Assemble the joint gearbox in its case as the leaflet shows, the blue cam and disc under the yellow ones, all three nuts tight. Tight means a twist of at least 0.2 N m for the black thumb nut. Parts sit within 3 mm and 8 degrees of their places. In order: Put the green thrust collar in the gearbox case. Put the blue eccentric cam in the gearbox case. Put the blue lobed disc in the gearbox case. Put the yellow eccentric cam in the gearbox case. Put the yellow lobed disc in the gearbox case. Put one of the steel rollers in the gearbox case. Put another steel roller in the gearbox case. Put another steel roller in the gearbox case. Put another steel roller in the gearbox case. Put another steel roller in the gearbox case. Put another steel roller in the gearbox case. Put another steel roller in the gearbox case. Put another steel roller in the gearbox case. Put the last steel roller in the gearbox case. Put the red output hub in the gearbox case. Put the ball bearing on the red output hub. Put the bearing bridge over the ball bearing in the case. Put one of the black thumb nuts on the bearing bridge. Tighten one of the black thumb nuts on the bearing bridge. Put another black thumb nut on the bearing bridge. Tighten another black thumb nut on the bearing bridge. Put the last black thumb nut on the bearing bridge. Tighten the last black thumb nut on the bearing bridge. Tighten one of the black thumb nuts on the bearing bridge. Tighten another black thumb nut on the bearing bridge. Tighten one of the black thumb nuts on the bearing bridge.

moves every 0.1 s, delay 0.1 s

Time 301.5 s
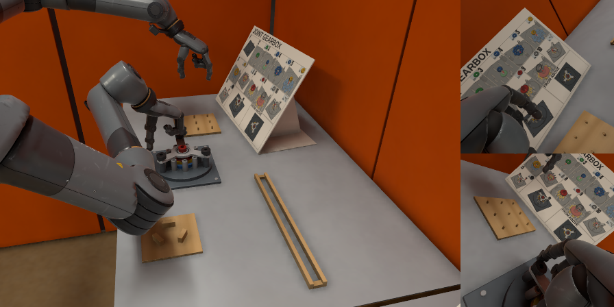C531 R462620469502600497578500562066t516494624i529609622m506544575r487540566e468591367 L476596532500600500400500505045t516496624i527412625m506456575r487459567e369532509

R503501492i498486504
R502500492i498485504
R501500492i498484504
R499500493i498485503
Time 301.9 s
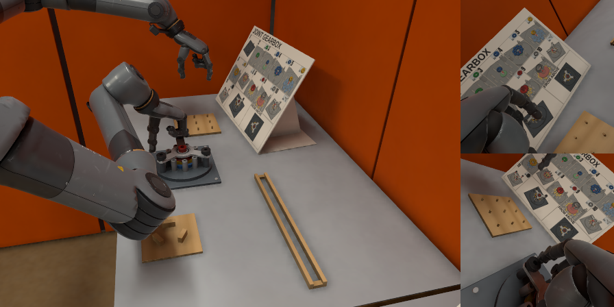C531 R464620467502600497579500561063t516494624i529603624m506544575r487540566e469592365 L477596532500600500400500505045t516496624i527412625m506456575r487459567e369532509

R497500493i499487502
R496500494 L499500500
R496500495
R495500496i500498500
